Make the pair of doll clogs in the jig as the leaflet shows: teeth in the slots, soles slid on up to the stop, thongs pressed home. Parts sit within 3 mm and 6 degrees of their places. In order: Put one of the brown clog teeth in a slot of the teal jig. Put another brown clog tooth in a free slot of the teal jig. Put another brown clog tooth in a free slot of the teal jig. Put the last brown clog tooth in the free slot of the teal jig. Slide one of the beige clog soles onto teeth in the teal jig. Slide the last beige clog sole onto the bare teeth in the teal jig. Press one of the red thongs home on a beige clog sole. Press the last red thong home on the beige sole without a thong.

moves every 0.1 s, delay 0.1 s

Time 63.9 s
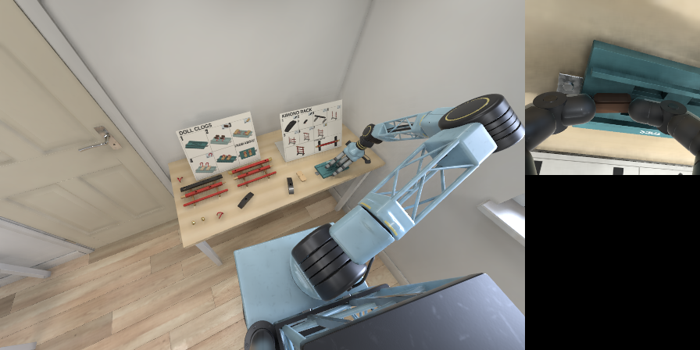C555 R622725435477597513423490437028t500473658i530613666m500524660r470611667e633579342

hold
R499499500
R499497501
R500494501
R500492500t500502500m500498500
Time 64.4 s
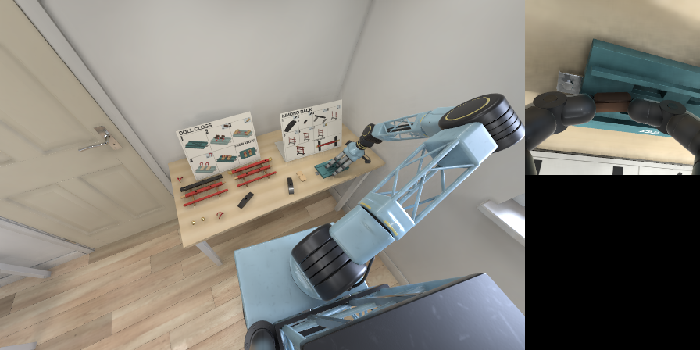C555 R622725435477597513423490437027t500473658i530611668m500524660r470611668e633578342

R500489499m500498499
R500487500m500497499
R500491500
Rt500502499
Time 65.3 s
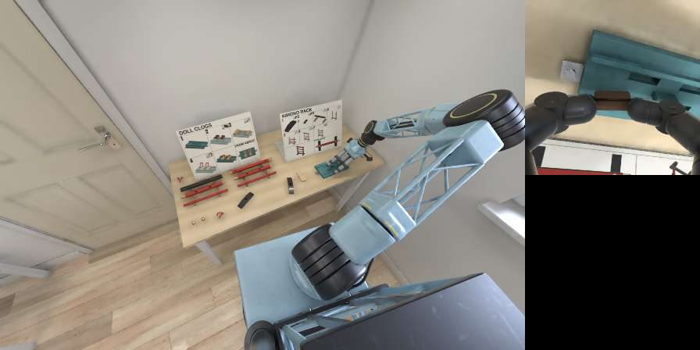C555 R622720435477597513423490437026t500474658i530611668m500523660r470611668e632575341

R500482500497497498500
R500480501494493495500
R503479502491487491500
R506481501489483488500
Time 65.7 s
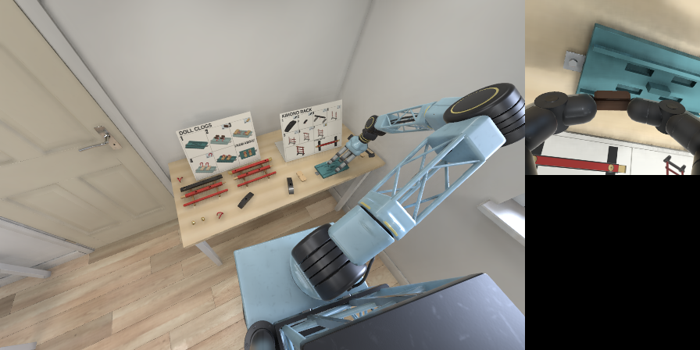C555 R622714435480598508426490434026t500474658i530611668m500523660r470611668e628571342

R510483501488481485500
R513487501487480482500
R515491501488479480500
R516494501490478479500
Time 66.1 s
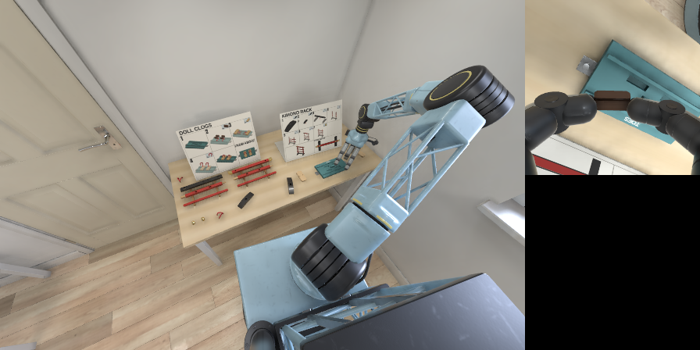C555 R627707435500599489444491418026t500474658i530611668m500523660r470611668e617566352

R518496500491478478500
R518498499493478478500
R517500499495478477500
R518501497496479477500
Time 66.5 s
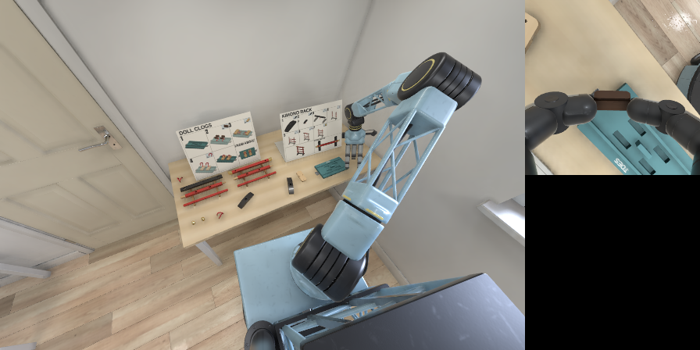C555 R635705435533593483470493405026t500474658i530611668m500523660r470611668e603563361

R518502497498479477500e465494517
R518504497500478477500e467496516
R516506497502480479500e470500516
R514508497502482481500e474506517
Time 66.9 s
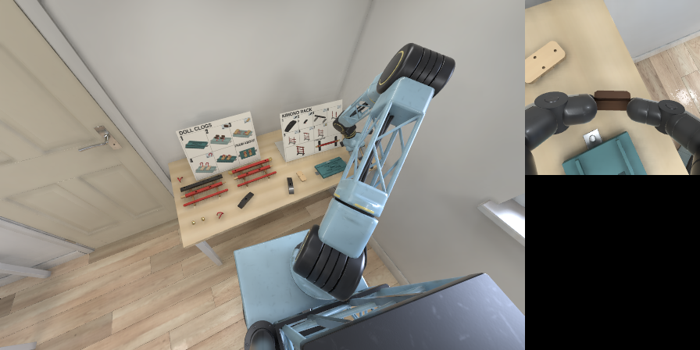C555 R643705434564577495499495400025t500474658i530610668m500523660r470611668e589560368

R513511497503483482500e475512520
R512515497504483483500e471518525
R510520498505484485500e469526529
R508527498504489489500e476532527
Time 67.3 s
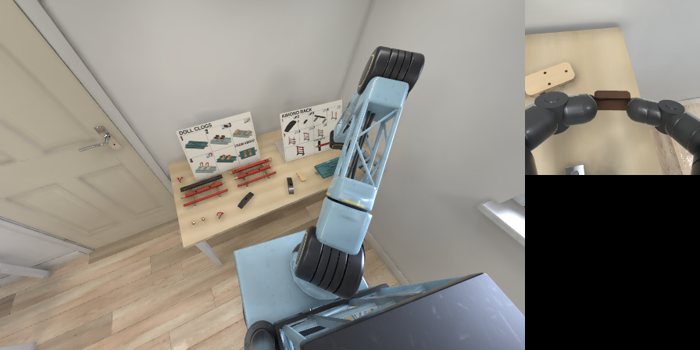C555 R649709434579559516522496403025t500474658i530610668m500523660r470611668e579564376

R506531498502495494500
R503529498
R501523499500499499500
R500515500
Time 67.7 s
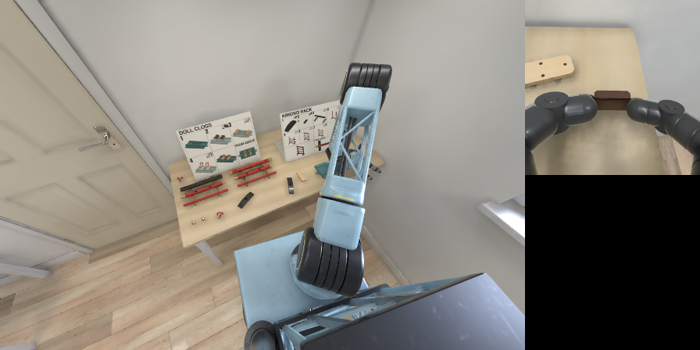C555 R652721433583550526532497405025t500474658i530610668m500523660r470611668e573576384

R500510499
hold
hold
R500500500
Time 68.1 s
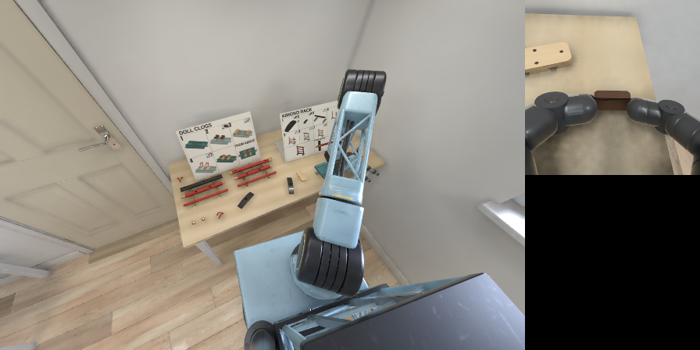C555 R652725433583550527532497405025t500474658i530610668m500523660r470611668e574581386

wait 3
R500501500
R500502499
R500503499
R500503500
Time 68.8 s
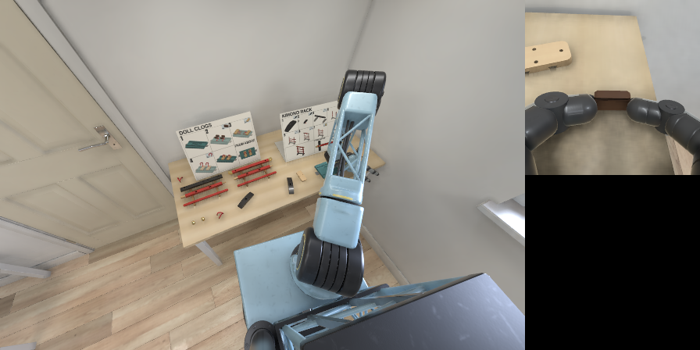C555 R652726433583550527532497405025t500474658i530610668m500523660r470611668e574581386

R499503501
R499503501
R500503500
R500503500
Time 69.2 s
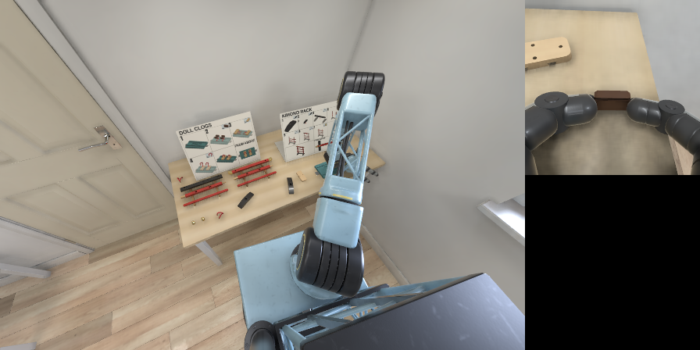C555 R652727433583550526532497405025t500474658i530610668m500523660r470611668e574582387

R500500500
hold
hold
hold
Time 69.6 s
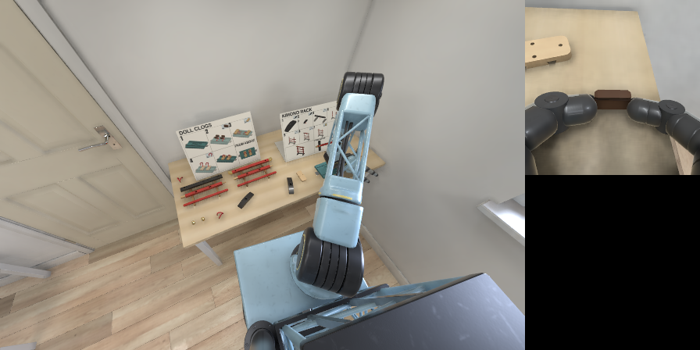C555 R652727433583550527532497405026t500474658i530610668m500523660r470611668e574583387

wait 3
Rt500501500m500499500
Rt500499500m500501500
hold
hold
Rt500496500i500506496m500504500r500506496
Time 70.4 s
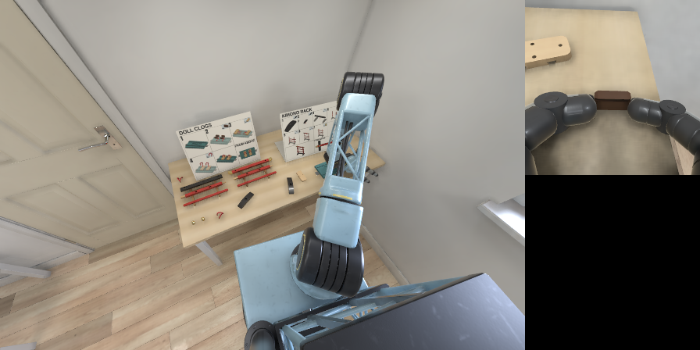C555 R652727433583550527532497405027t500474658i530610668m500524660r470611668e574583387

Rt500493500i500510493m500508500r500510493
Rt500492500i500511492m500508500r500510492
Ri500507494r500507494
Rt500497500i500504496r500504496
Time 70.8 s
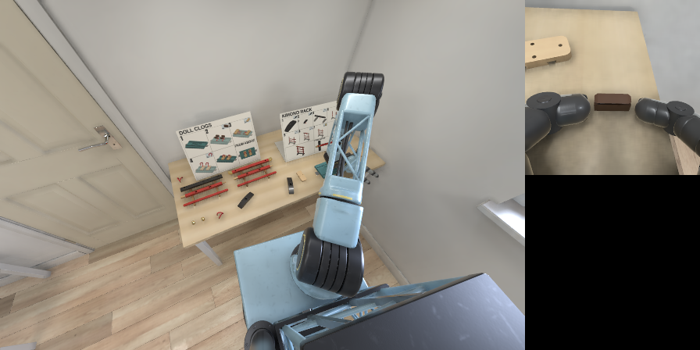C555 R652727433583550527532497405041t500467658i530621660m500531660r470620661e574583387

Ri500504496
hold
Ri500503497r500503497
Ri500503497
Rr500503497
Ri500503497r500503497e494501502
Rr500503497e484502506
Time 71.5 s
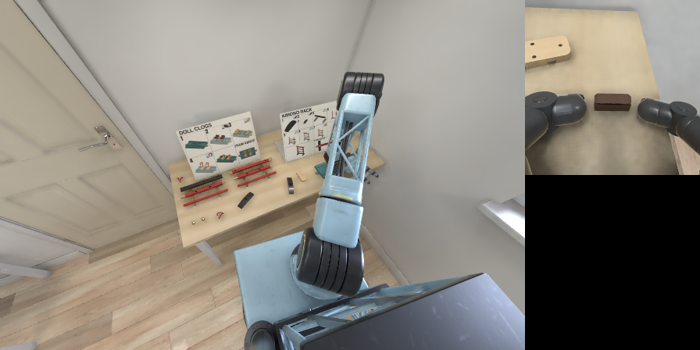C555 R652727433583550527532497405044t500465658i530619662m500533660r470618663e574583387

Ri500503497r500503497e476504508
Ri500503497e474505508
R500500499i500503497r500505496e474506508
Rr500506495e474506508
